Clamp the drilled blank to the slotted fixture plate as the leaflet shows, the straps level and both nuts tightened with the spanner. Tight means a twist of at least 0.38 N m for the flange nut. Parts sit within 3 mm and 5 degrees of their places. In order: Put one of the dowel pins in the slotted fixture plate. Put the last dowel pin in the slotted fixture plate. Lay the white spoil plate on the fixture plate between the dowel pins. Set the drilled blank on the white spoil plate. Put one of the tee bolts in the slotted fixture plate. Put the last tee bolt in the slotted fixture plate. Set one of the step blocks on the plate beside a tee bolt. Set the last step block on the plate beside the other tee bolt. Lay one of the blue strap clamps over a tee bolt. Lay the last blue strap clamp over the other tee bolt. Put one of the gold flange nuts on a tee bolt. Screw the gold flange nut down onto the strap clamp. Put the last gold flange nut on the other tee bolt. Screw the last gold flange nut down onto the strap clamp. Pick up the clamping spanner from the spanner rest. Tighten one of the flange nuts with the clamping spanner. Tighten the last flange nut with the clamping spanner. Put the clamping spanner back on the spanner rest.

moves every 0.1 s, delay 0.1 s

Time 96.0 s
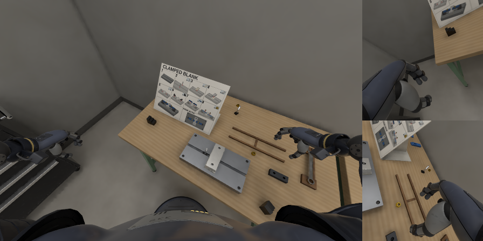C554 R604621309500600500482500598069t515504625i524589626m507589625r490541566l478539560e615597210 L389621307500600500484500401032t515476624i524429625m506429625r490460566l479461559e364551209

R500514500e500514500 L500514500e500514500
R500521500e500520500 L500521500e500520500
R500525500e499522499 L500525500e499521501
R500526500e498523499 L500526500e499521502
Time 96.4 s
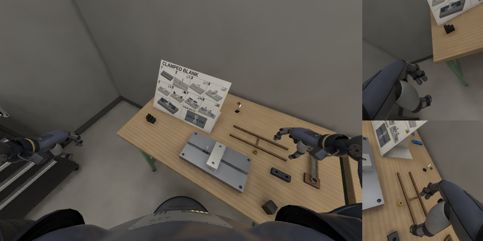C554 R604622309500600500482500598069t515504625i524589626m507589625r490541566l478539560e614597210 L389622307500600500484500401032t515476624i524429625m506429625r490460566l479461559e364550210

R500522500e499522500 L500522500e500521501
R500520500e500521500 L500520500e500521500
R500519500e501520500 L500519500e500521499
R500516500e502519501 L500516500e501521498
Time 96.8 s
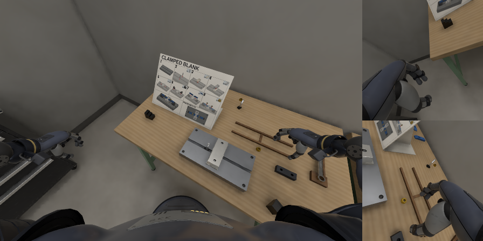C554 R604623309500600500482500598069t515504625i524589626m507589625r490541566l478539560e614598210 L389623307500600500484500401032t515476624i524429625m506429625r490460566l479461559e363550210

R500508500e502513502 L500509500e501516497
hold
hold
R500501500
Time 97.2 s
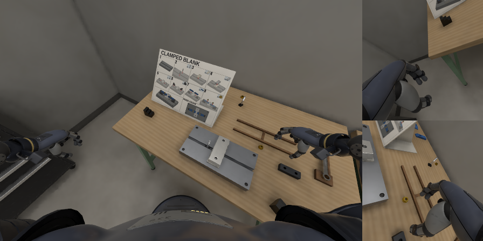C554 R604621309500600500481500598069t515504625i524589626m507589625r490541566l478539560e615597210 L389621307500600500484500401032t515476624i524429625m506429625r490460566l479461559e364551209

hold
Rt500501500i500499500m500498500
R499501513500497500500t500509500i500491500m500490500
R497501532501494500500t500511500i500489500m500488500
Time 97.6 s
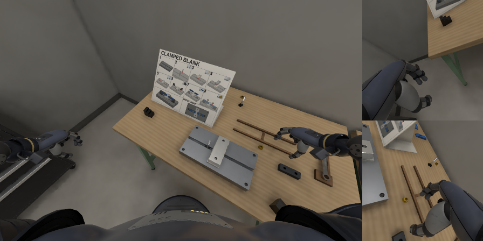C554 R604621311500600500480500598065t515506625i524586626m507586625r490541566l478539560e616597212 L389621307500600500484500401032t515476624i524429625m506429625r490460566l479461559e364551209

R495501549501491500500t500511500i500489500m500488500
R493501559501489501500t500510500i500489500m500490500
R493500560501488501500t500509500i500494500m500495500
R494500556502489500500t500503500i500495500m500496500e509489556 L500500500
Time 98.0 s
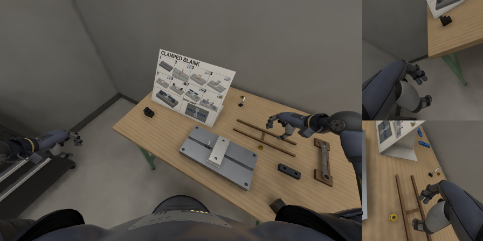C554 R602622331499600501467499594040t515518625i524573626m507573626r490541566l478539560e624592228 L389621307500600500484500401032t515476624i524429625m506429625r490460566l479461559e364551209

R495500554502490500500t500503500e497501555
R494500554502489501500t500504499i499496499m499496499r500500499e487510556
R494500555502489501500t500501500i500499500m500499500e479512557
R493501558502489501500t500501500
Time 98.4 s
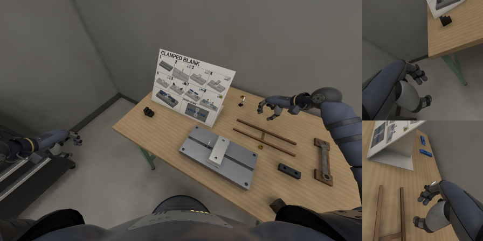C554 R600622357498600502451498587030t515524624i524569625m506569625r490541566l478539560e622591260 L389621307500600500484500401032t515476624i524429625m506429625r490460566l479461559e364551209

R492501561502488501500
R491501562502488501500m500501500
R491500558502488500500
R493500546502491500500
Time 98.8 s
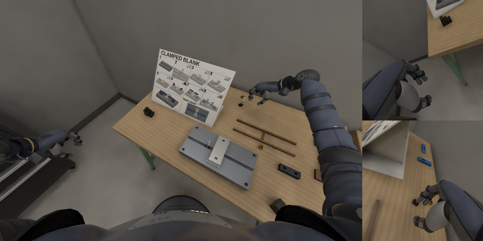C554 R597622382496600502437496577032t515523625i524570626m507570625r490540566l478539560e607588287 L389621307500600500484500401032t515476624i524429625m506429625r490460566l479461559e364551209

R495500531502494500500
R497500515
R498499504501498499500
R500500500
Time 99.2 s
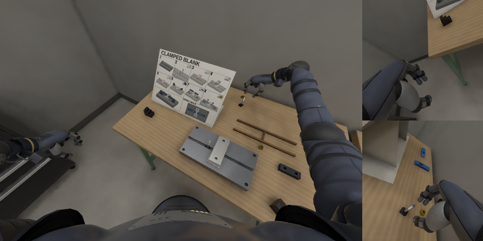C554 R596622391496600504432495573032t515523625i524570626m507571625r490540566l478539560e601583297 L389621307500600500484500401032t515476624i524429625m506429625r490460566l479461559e364551209

R500500500500500500500
hold
R498501501500501500500
R495505501500506500500
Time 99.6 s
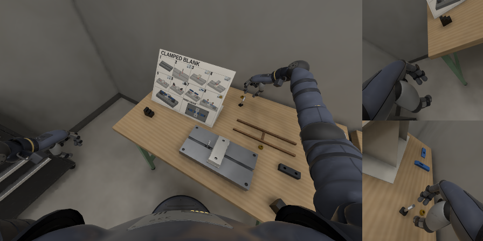C554 R596622391496600504433495574032t515523625i524570626m507571625r490540566l478539560e601583297 L389621307500600500484500401032t515476624i524429625m506429625r490460566l479461559e364551209

R492509502500511500500
R492511503500512500500
R493512503500509500500
R496515501
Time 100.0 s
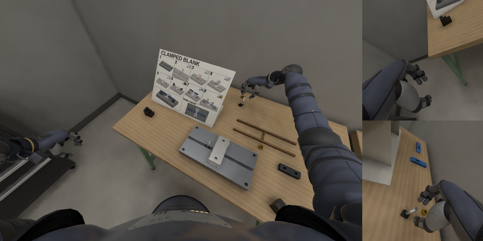C554 R593627392497600504444495583032t515523625i524570626m507571625r490540566l478539560e600588294 L389621307500600500484500401032t515476624i524429625m506429625r490460566l479461559e364551209

R498516501501501500500
R499518500
R500518500
R500517499
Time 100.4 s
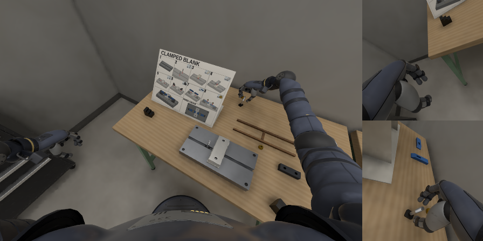C554 R592634392497600504445495583032t515523625i524570626m507571625r490540566l478539560e599591294 L389621307500600500484500401032t515476624i524429625m506429625r490460566l479461559e364551209

R500515500
R500509500
hold
hold
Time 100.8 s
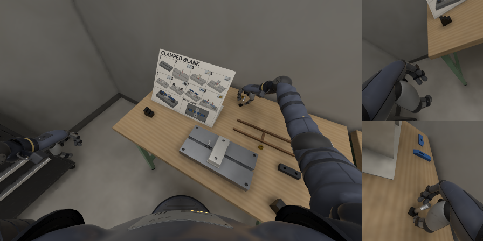C554 R592639392497600505445495583032t515523625i524570626m507571625r490540566l478539560e598592294 L389621307500600500484500401032t515476624i524429625m506429625r490460566l479461559e364551209

Rt500506500i500494500m500495500
hold
Ri500494500m500495500
Rt500505500i500493500m500495500
Rt500504500i500494500m500495500
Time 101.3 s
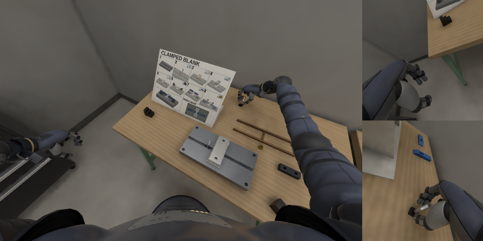C554 R592638392497600505445495583019t515529625i524563626m506565625r490540566l478539560e598592294 L389621307500600500484500401032t515476624i524429625m506429625r490460566l479461559e364551209

Rt500504500i500493500m500495500
Rt500505500i500493500m500495500
Rt500505500i500493500m500495500
Rt500505500i499494499m500495500
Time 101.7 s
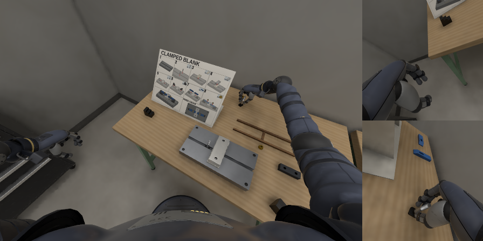C554 R592638392497600505445495583008t515534625i524555626m507559626r490540566l478539560e598592294 L389621307500600500484500401032t515476624i524429625m506429625r490460566l479461559e364551209

Rm500494500
Rt500500499m500494499
Rt500504499i500498499m500499499
Rt501509497i499496498m499499498r500500498l501501498
